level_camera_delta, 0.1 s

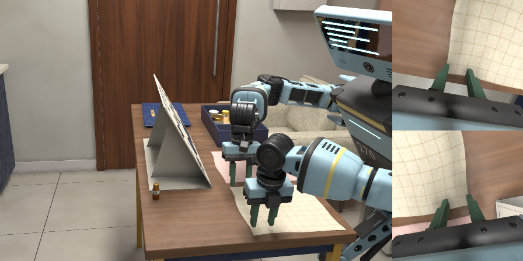R 158 557 1055, 3 99 -14, -98 0 -18, 37. L 193 558 849, -2 99 14, 98 0 18, 36. Base. Camera 589, 1 35 94, 100 -4 0

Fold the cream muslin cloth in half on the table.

R500504500 L500505500 B500500500
